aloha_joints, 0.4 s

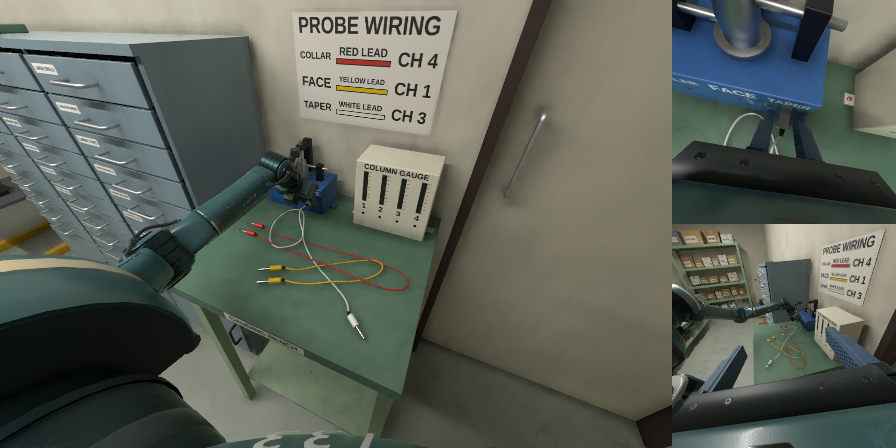R joints 40 31 3 108 -69 85 -40, 438 -159 1172, 12 98 -12, 98 -10 15, 110. L joints 44 46 -28 71 -134 64 11, 639 456 882, 61 7 -79, 11 -99 0, 28. Torso joints 373. Base. Head 30 38. Camera 104 44 1314, 68 40 -62, 51 -86 0
[0.763, 0.811, -0.483, 1.244, -2.339, 1.114, 0.195, 0.25, 0.695, 0.541, 0.050, 1.886, -1.210, 1.491, -0.702, 1.00, 0.373, 0.000, 0.000, 0.000, 0.531, 0.664]

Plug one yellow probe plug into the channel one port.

[0.735, 0.848, -0.469, 1.374, -2.403, 1.192, 0.366, 0.30, 0.695, 0.541, 0.050, 1.886, -1.210, 1.491, -0.701, 1.00, 0.373, 0.000, 0.000, 0.000, 0.530, 0.664]
